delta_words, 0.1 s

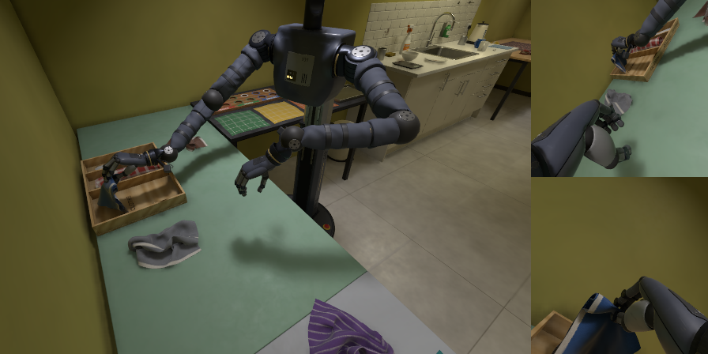R -549 586 732, -69 58 -44, -48 -82 -32, 0, tips 17 40 125, 24 55 127, 5 54 127, -13 47 122, -28 49 110. L -34 550 649, -7 100 -4, 100 8 5, 34, tips 15 -22 124, 21 -71 125, 4 -71 125, -13 -72 122, -28 -73 109. Base. Camera 732, 1 61 79, 100 -2 0

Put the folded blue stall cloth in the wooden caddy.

R right 10 down 6 away 8 tipaway 0t501526489i497485494m500491495r500500500l500500500 L right 0 close 1t500500500i500500500m500500500r500500500l500500500 B500500500
